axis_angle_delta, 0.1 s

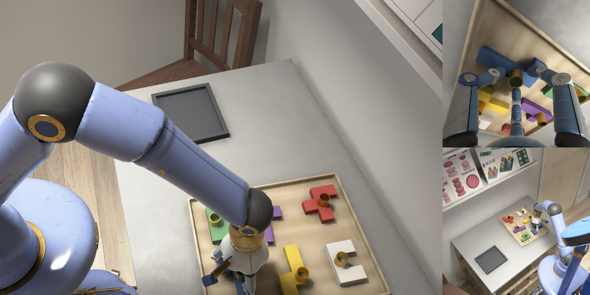R 517 -118 43, 0 0 -100, 0 100 0, 44, tips 0 -30 147, 26 15 146, -26 15 146. Base. Camera 393 -410 864, 15 59 -79, 97 -24 1

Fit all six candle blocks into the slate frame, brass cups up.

position: 0.0 -0.1 0.0; gripper: 4.3; thumb: 0.0 0.1 0.0; index: -0.1 0.0 0.0; middle: 0.1 -0.1 0.0
